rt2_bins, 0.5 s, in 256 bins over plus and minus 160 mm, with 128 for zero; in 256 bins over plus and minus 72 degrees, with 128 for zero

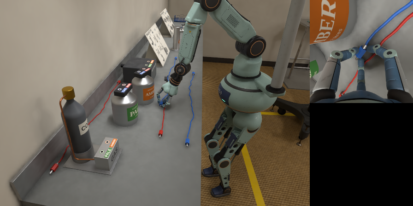R 477 8 840, 40 -14 -91, -85 30 -42, 27, tips 0 -15 147, 21 11 146, -22 12 146. Base. Camera 687 1077 1516, -13 -84 -53, -99 15 1

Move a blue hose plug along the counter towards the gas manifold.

0 130 134 138 128 128 128 239 128 134 124 117 122 123 139 122 123 128 128 128
